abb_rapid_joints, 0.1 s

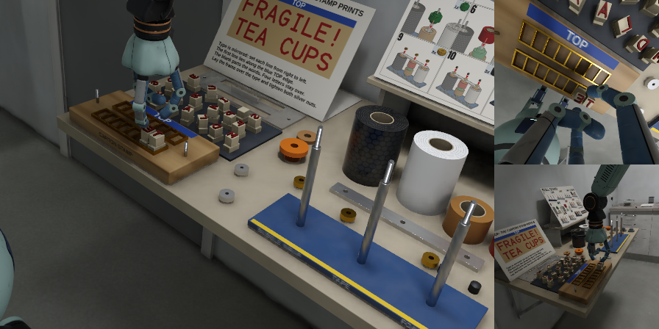R joints 4 8 127 5 35 81, 346 -18 89, 1 4 -100, 2 -100 -4, 39, tips 0 28 102, 23 13 147, -23 13 147. Torso joints 230. Base. Camera -232 -695 589, 66 50 -56, 66 -74 11
MoveAbsJ [4.3,7.7,127.0,4.8,35.5,80.6], vmax, fine, tool0;
g_MoveTo 38.7;
Set_thumb [0.0,28.4,102.3];
Set_index [22.9,13.4,146.9];
Set_middle [-23.4,13.5,146.6];
Set_torso [230.0];
Set_base [0.0,0.0,0.0];

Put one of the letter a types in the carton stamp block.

MoveAbsJ [2.1,11.3,121.1,3.2,37.9,80.1], vmax, fine, tool0;
g_MoveTo 38.5;
Set_index [23.6,13.1,146.9];
Set_middle [-23.4,13.3,146.7];
